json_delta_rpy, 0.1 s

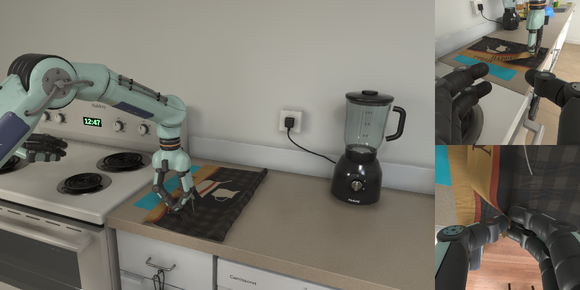R 679 -392 66, 0 -3 -100, 9 -100 3, 0, tips 0 -9 174, 15 10 177, -15 9 177. L 599 -31 202, 51 -82 -27, -85 -52 0, 50, tips 0 37 176, 15 -36 178, -15 -35 178. Camera -139 -862 569, 88 35 -32, 38 -93 1

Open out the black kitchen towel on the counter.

{"right": {"position": {"x": 1.8, "y": -5.3, "z": 9.0}, "rotation": {"roll": 0.2, "pitch": 0.4, "yaw": -1.0}, "middle": {"middle_x": 0.0, "middle_y": -1.9, "middle_z": 0.5}}, "left": {"grip": 0.38, "thumb": {"thumb_x": 0.0, "thumb_y": 4.0, "thumb_z": 0.0}, "index": {"index_x": 0.0, "index_y": -4.9, "index_z": 0.1}, "middle": {"middle_x": 0.0, "middle_y": -3.0, "middle_z": 0.0}}}
